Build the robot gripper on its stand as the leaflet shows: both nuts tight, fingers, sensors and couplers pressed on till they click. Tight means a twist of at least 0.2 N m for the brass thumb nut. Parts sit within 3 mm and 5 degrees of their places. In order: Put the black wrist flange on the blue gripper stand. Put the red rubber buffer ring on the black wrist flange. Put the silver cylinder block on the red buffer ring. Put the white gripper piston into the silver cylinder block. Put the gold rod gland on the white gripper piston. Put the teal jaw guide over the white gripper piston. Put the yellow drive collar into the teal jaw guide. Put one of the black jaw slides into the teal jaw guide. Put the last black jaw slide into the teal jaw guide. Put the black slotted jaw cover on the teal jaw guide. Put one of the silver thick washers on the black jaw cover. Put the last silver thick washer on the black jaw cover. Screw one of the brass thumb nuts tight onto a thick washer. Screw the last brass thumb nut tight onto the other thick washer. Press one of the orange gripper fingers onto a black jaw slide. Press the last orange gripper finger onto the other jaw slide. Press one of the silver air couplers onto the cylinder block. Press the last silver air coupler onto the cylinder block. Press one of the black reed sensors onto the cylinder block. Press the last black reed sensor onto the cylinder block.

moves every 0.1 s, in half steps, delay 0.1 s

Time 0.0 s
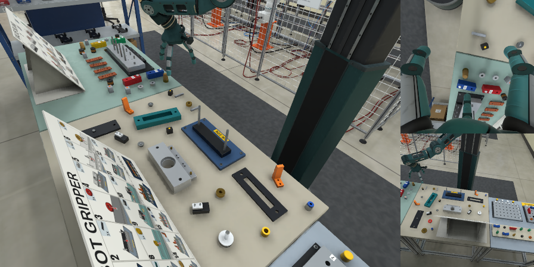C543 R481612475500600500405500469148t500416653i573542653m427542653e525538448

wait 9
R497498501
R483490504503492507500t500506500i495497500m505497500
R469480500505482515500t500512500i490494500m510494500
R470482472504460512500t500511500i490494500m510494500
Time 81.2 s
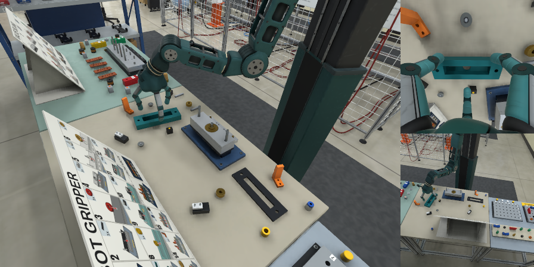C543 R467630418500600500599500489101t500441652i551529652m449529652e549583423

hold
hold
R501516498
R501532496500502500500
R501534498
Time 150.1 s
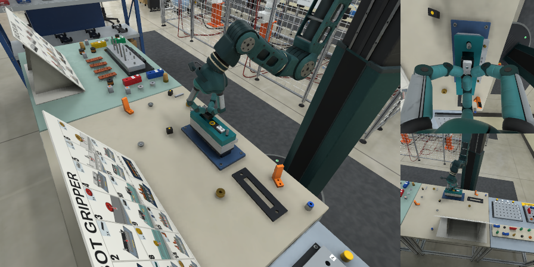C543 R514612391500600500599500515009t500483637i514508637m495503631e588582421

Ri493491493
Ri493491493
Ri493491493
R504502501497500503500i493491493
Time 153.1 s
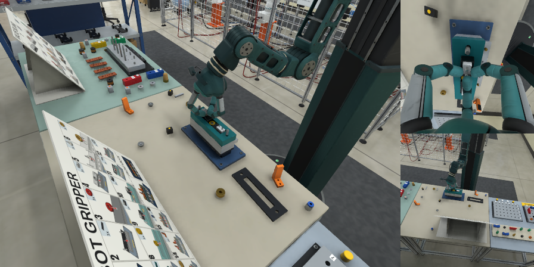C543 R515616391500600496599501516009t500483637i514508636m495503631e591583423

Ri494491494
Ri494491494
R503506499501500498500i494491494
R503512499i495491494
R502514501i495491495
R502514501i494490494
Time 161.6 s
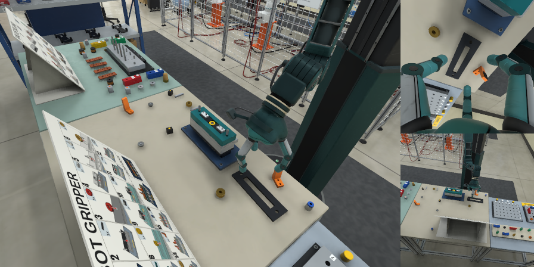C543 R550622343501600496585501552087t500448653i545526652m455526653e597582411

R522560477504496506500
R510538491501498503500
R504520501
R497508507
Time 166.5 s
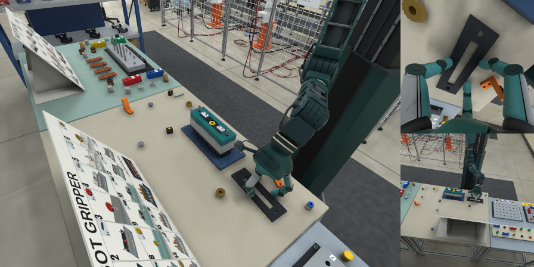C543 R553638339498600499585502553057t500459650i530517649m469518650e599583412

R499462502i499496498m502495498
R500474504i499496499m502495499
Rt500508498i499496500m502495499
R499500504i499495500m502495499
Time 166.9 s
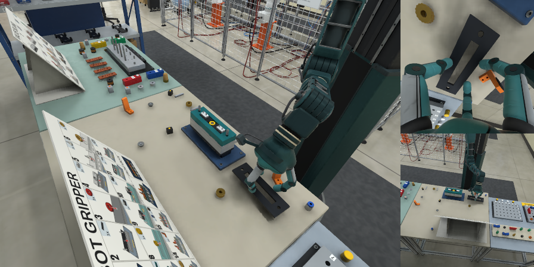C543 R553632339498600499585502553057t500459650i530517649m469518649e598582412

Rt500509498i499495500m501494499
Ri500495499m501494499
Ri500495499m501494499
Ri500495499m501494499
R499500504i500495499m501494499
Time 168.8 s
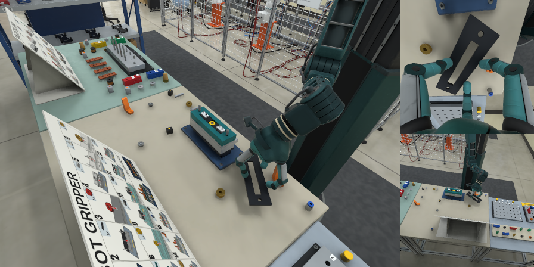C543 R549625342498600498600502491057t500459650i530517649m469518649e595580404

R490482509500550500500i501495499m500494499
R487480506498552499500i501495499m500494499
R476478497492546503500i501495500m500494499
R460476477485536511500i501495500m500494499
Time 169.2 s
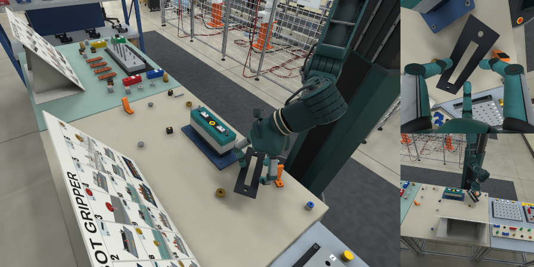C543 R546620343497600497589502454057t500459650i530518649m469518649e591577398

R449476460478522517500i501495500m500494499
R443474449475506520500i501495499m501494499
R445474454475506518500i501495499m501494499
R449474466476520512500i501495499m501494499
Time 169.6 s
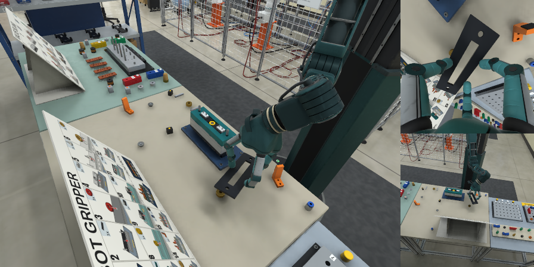C543 R534615332483597482581503442058t500459650i531518649m469518649e588574393

R454476479474534505500t500510498i501495500m500494500
R455476488473542502500i501495500m500494499
R459480494473544498500t500509498i501495500m501494499
R461484495474544496500i500494500m501494499
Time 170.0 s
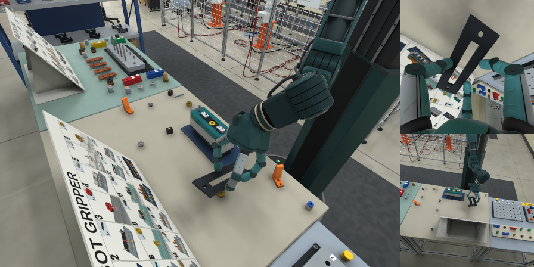C543 R523610327473591470563493423058t500459650i531518649m469518649e582570390

R463486496473544493500i500494499m501494499
R468488498473544493500t500510497i500494499m501494499
R472488500473542491500i500494499m501494499
R473490502472542489500t500509497i500494499m501494499
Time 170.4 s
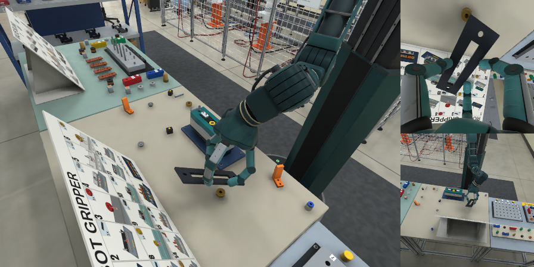C543 R516607325466586462533473410058t500459650i531518649m469518649e577567388

R476490501472542489500i500494499m501494499
R480494503473542487500i500494499m501494499
R481494503473542487500i500494499m501494499
R484494502474542485500i500494499m501494499
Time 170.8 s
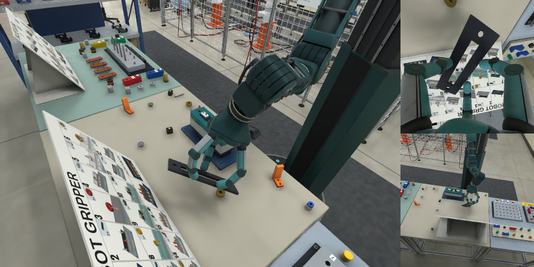C543 R510605324460581456500452412058t500459650i531518649m469518649e573565389

R486494503474542485500i500494499m501494499
R488492504474542485500i500494499m501494499
R488492502474540483500i500494500m501494499
R488492502473540482500i500494500m501494499
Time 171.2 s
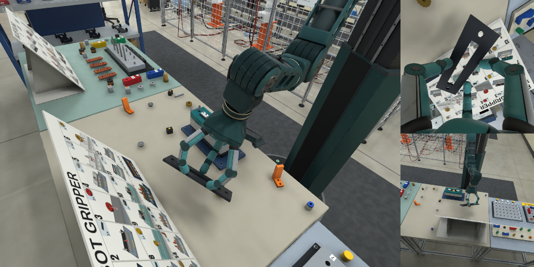C543 R507603324454576454468438428058t500459650i531518649m469518649e569564390

R490494504473542481500i500494499m501494499
R493496508476542479500i500494499m500494499
R496496509479540478500i500494499m500494499
R498496510479540477500i500494499m500494499
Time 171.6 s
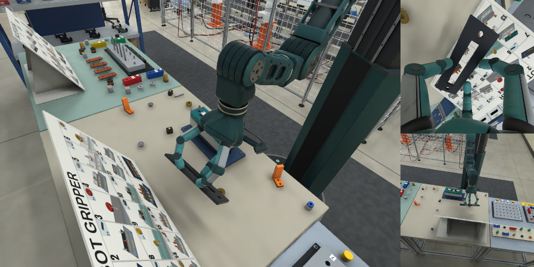C543 R504602324451575455439434455058t500459650i531518649m469518649e567563392

R500494511479540477500i500494499m500494499
R498494514480540475500i500494499m500494499
R499498513484532481500i500494499m500494499
Ri500494499m500494499
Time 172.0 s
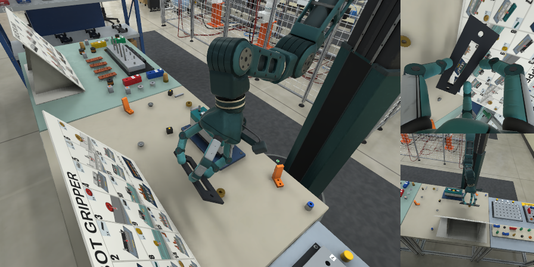C543 R504601326452578459419443486058t500459650i531518649m469518649e565564394

R502500505499502497500i500494499m500494499
Ri500494499m500494499
Ri500494499m500494499
R502498505495510496500i500494499m500494499
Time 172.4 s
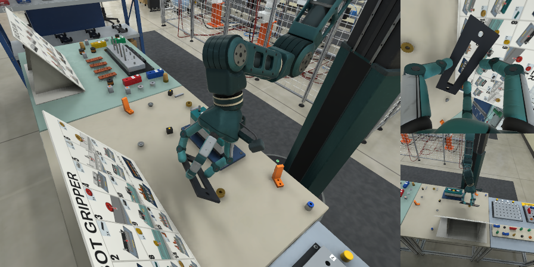C543 R504601326453578459417445490058t500459650i531518649m469518649e565563394

R501494509489526485500i500494499m500494499
R500494515484538476500i500494499m500494499
R498492516482542475500i500494499m500494499
R498494521483540474500i500494499m500494499
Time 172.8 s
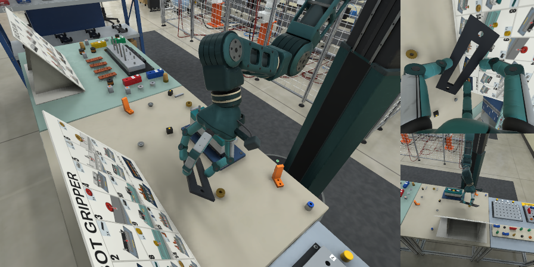C543 R503601328454581463411456513058t500459650i531518649m469518649e564564396

R501494524484538474500i500494499m500494499
R502496527488538476500i500494499m500494499
R505498530491536475500t500510497i500494499m500494499
R505498535492536473500i500494499m500494499
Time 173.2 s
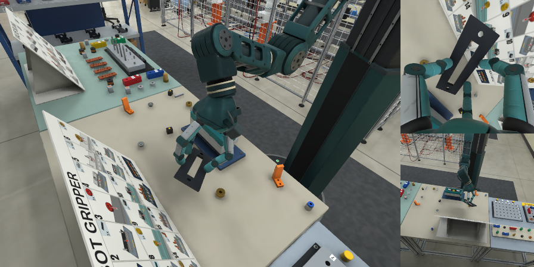C543 R503600333460585467413476543058t500459650i531518649m469518649e563565400

R503496536489540474500t500509498i500494500m500494500
R500496537491544475500i500494500m500494500
R501498539493544475500i500494499m500494499
R506500543493544475500t500510497i500494499m500494499
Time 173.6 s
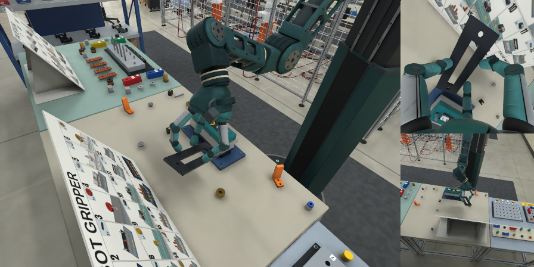C543 R502599341468591472428496569058t500459650i531518650m469518650e563568405

R509500547495544476500i500494499m500494499
R513502548499544476500i500494499m500494499
R514504551501546477500t500509498i500494499m500494499
R518508551505546478500i500494499m500494499
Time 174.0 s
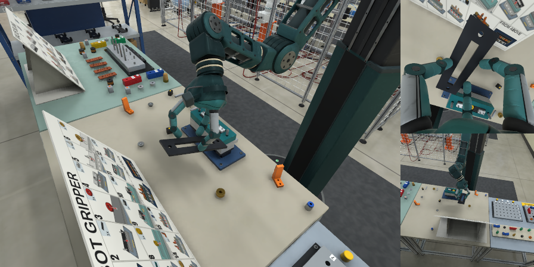C543 R503600352478595479456509589058t500459650i531518649m469518649e566571410

R523510550506546479500i500494499m500494499
R522510548506546479500t500510497i500494499m500494499
R518510546507548481500i500494499m500494499
R512508544507548483500i500494499m500494499
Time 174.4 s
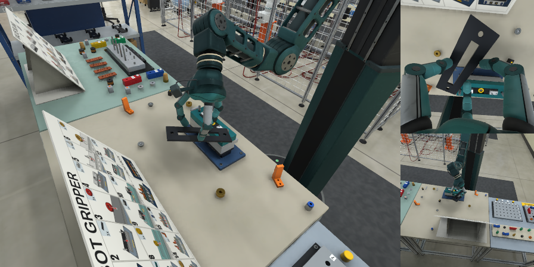C543 R507602363488599489492510599058t500459650i531518649m469518649e570574413

R505508541505550487500t500509497i500494499m500494499
R501506535504550491500i500494499m500494499
R499506530503550493500i500494499m500494499
R495504524502550494500i500494499m500494499
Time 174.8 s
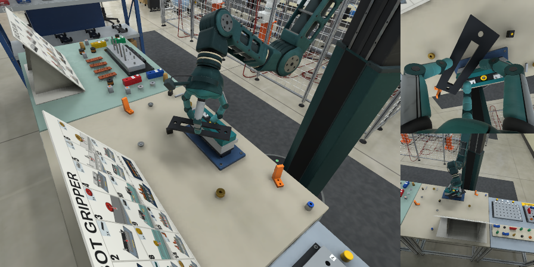C543 R508604371495600496530505595058t500459650i531518649m469518649e573576415

R491502516500550496500i500494499m500494499
R490502513499550497500i500494499m500494499
R490502515500552500500i500494499m500494499
R490504513499546502500t500510498i500494500m500494500
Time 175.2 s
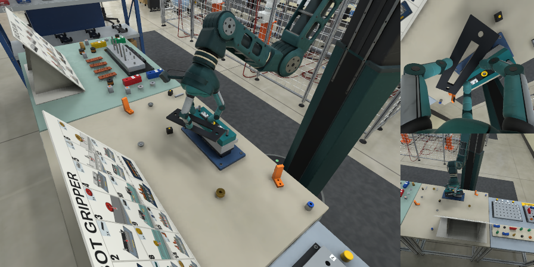C543 R505605375498600497564504576058t500459649i531518649m469518649e575577415

R491508511499534502500i500494500m500494500
R494508509500524500500i500494499m500494499
R499504504500512500500i500494499m500494499
R500502500500504500500i500494499m500494499
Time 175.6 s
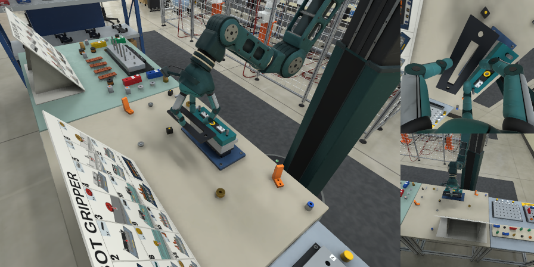C543 R503606377497600498581504559058t500459650i531518649m469518649e576577415

R502500501i500494499m500494499
Ri500494499m500494499
R503500503499500502500i500494499m500494499
R503500503i500494499m500494499
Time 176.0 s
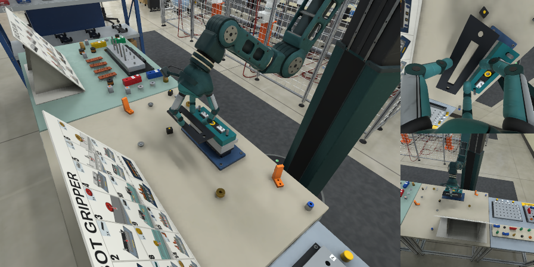C543 R503606376497600498581504558058t500459650i531518649m469518649e576577415

Ri500494499m500494499
Ri500494499m500494499
Ri500494499m500494499
Ri500494499m500494499
Ri500494499m500494499
Ri500494499m500494499
Ri500494499m500494499
Ri500494499m500494499
R504498500i500494499m500494499
R507498499i500494499m500494499
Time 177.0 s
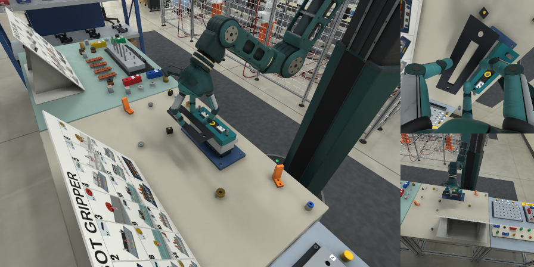C543 R503606377497600497581504558058t500459650i531518649m469518649e576577415

Ri500494499m500494499
R504500501i500494499m500494499
Ri500494499m500494499
R505500504i500494499m500494499
R515500510i500494499m500494499
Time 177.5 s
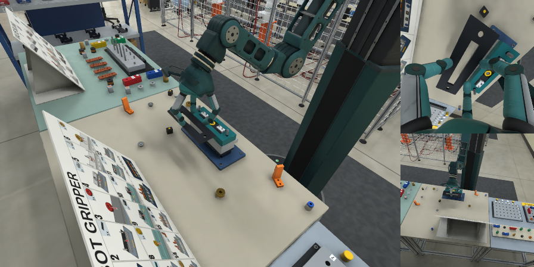C543 R503606376497600497581504558058t500459650i531518649m469518649e576577415

R529502518i500494499m500494499
R544502529i500494499m500494499
R556502538503500499500i500494499m500494499
R560504539i500494499m500494499
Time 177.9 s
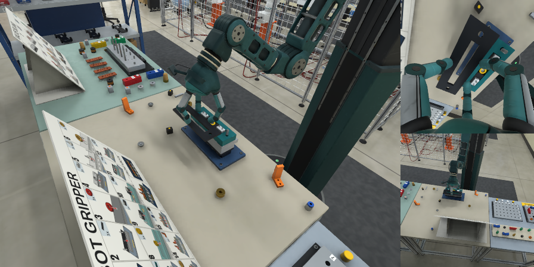C543 R510606381497600498581504558058t500459650i531518649m469518649e584581419

R555504535i500494499m500494499
R540502525500502500500i500494499m500494499
R524502516i500494500m500494500
R513502510i500494500m500494500
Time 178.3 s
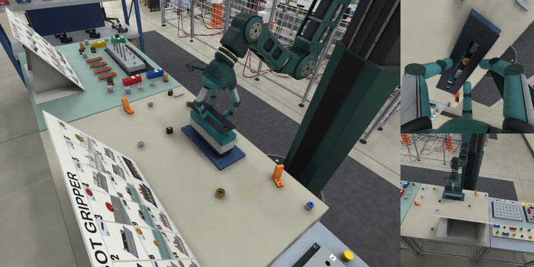C543 R520607387496600498582504557058t500459650i531518649m469518649e592583423

R509502506i500494499m500494499
Ri500494499m500494499
Ri500494499m500494499
Ri500494499m500494499
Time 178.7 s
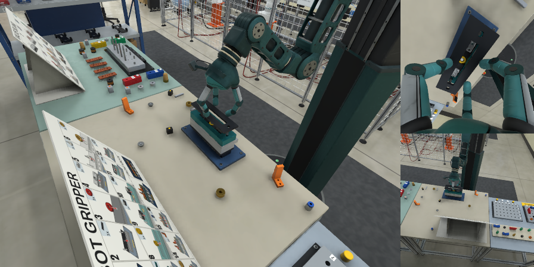C543 R521607388497600498582503557058t500459650i531518649m469518649e592583424

Ri500494499m500494499
Ri500494499m500494499
Ri500494499m500494499
Ri500494499m500494499
Ri500494499m500494499
Ri500494499m500494499
Ri500494499m500494499
Ri500494499m500494499
R502504501i500494499m500494499
R502508501502498501500i500494499m500494499
R501508503i500494499m500494499
R503506503i500494499m500494499
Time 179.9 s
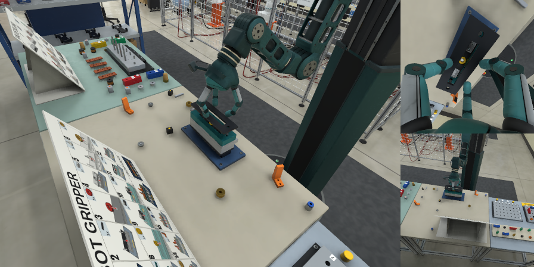C543 R521608388497600499581503558058t500459650i531518649m469518649e592583424

R504506501i500494499m500494499
R502506501i500494499m500494499
R502506501i500494499m500494499
R504508501i500494500m500494500
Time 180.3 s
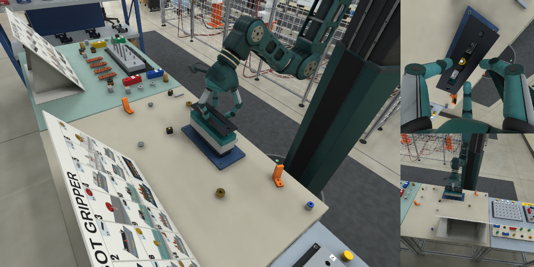C543 R521609388497600499581503558058t500459650i531518649m469518649e593583424

Ri500494500m500494500
Ri500494499m500494499
Ri500494499m500494499
Ri500494499m500494499
Ri500494499m500494499
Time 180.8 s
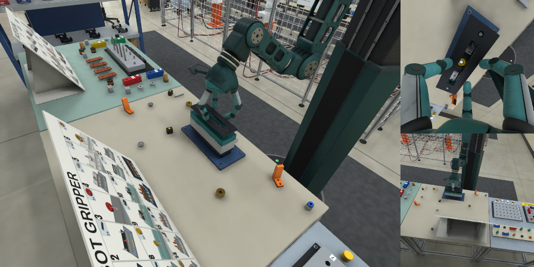C543 R521610388497600499581503558058t500459650i531518649m469518649e593583424

Ri500494499m500494499
R502502501i500494499m500494499
R502512501i500494499m500494499
R504520501i500494499m500494499
R504520501i500494499m500494499
R502514501i500494499m500494499
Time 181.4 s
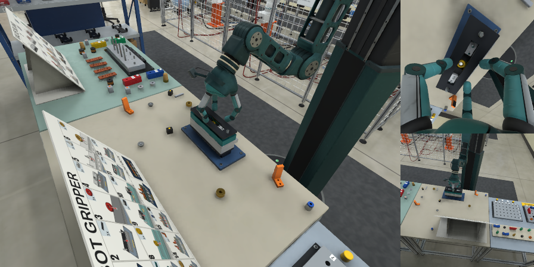C543 R521614388497600499581503558058t500459650i531518649m469518649e595584425

R504508501t500507498i495497498m506497498
hold
hold
R502500501
hold
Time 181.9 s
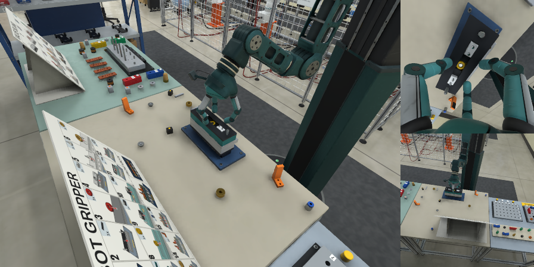C543 R521615388497600499581503558057t500459650i530517649m470517649e595584425

hold
Rm504498499
Rt500504500i500500501m500500501
Rt500497502i508504503m492504503
R502502501500502500500t500492503i513508504m487508504
Rt500490502i512507503m487507503
R504500501500500500500t500491501
R504484501t500494500
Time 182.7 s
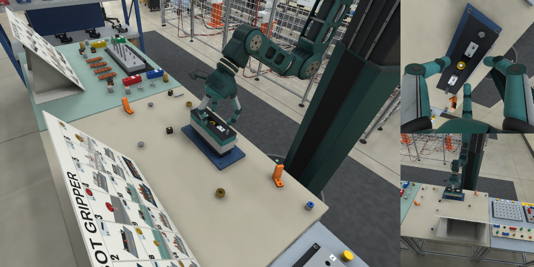C543 R521615388497600499582503557080t500451653i542524653m458524653e595584425

R502470501t500499500
R502478501t500501500
Rt500502500
hold
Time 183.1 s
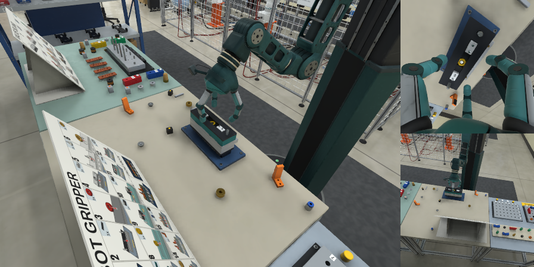C543 R521610388497600499582503557084t500449653i543525653m456525653e593583424

hold
R503482503t500505500i495497500m505497500
R503462503t500511494i490494492m510494493
R502450501t500512491i490494490m510494491
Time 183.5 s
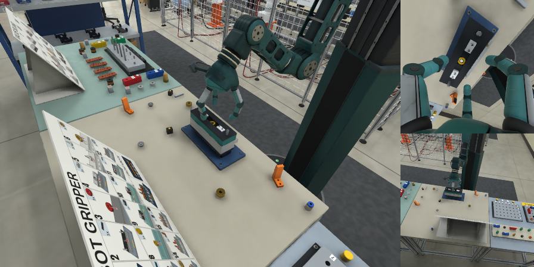C543 R521606389497600499582503558073t500455651i538522651m461522652e592583423

R502450501t500511488i490494486m510494486
R502468501t500512489i491495490m510494489
Rt500510493i492495494m509495493
R504500501i497498498m503498498
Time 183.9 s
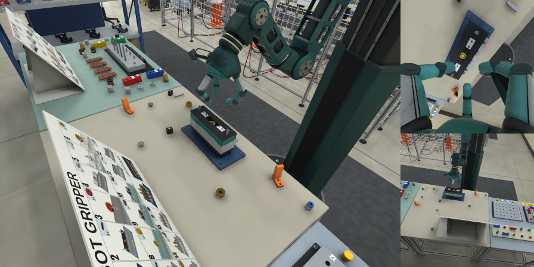C543 R521599388497600499582503558042t500470637i526515637m474515637e588582421

Ri497498499m503498499
Rt500499502
Rt500495504i494497498m506497498
Rt500499499i499500500m501500500 B501500500
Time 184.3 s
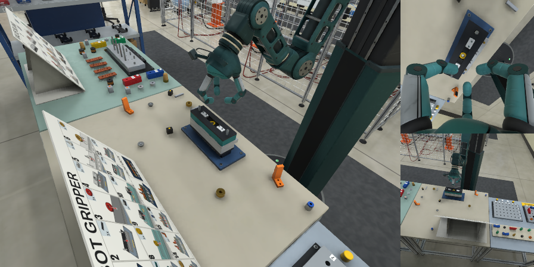C543 R521599389497600499582503558037t500471639i522513636m478513636e588582421

Rt500503497 B510500500
Rt500504497 B523500500
B533500500
B533500500
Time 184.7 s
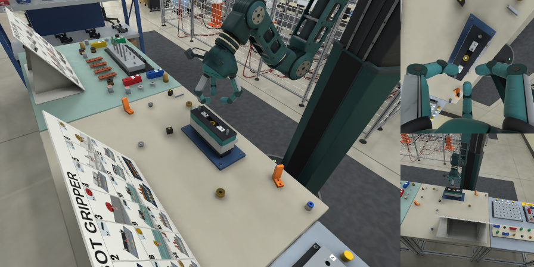C543 R514598386496600500582503558035t500473636i522513636m478513636e579582420

B523500500
hold
hold
R511494511
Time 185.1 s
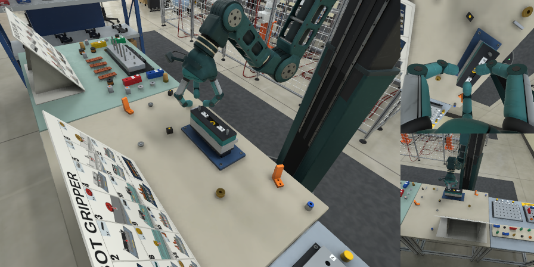C543 R506599387497600499582503557035t500474636i522513636m478513636e572582420

hold
hold
hold
hold
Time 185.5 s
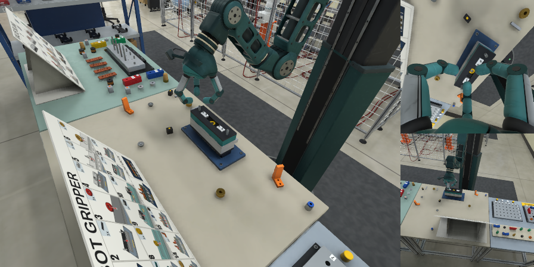C543 R505600387497600499582503558035t500474636i522513636m478513636e573582419

hold
hold
hold
R479506515510488506500
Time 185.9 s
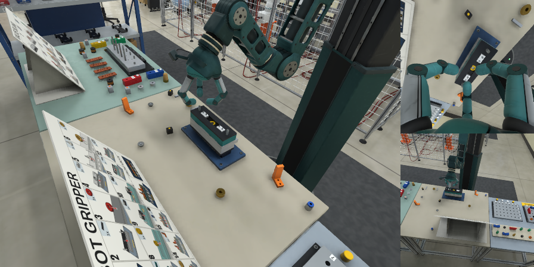C543 R508599386496600500582503558035t500474636i522513636m478513636e573582419

R459508527524472514500
R443506535535460521500
R431502541541452525500
R427498537545448527500
